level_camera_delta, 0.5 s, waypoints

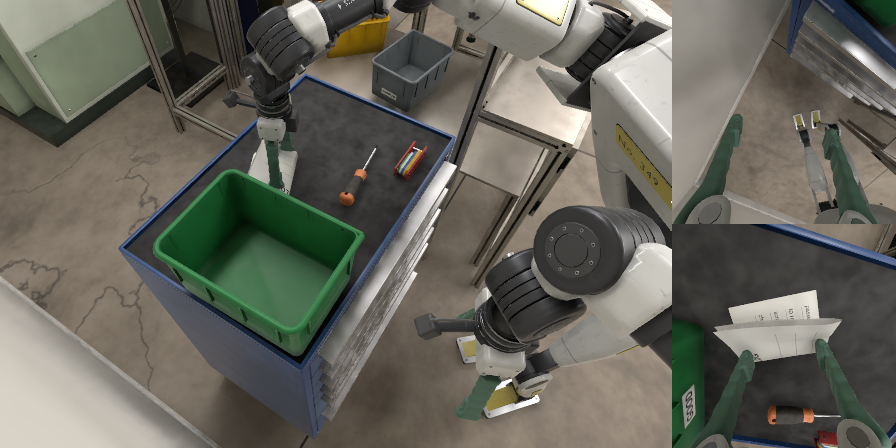R -111 729 653, 0 100 1, 15 -1 99, 96. L 209 654 189, 0 100 0, 16 0 99, 124. Camera 780, 1 83 56, 100 -1 0

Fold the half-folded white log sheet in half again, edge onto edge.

R512513499500504500500 L500500500
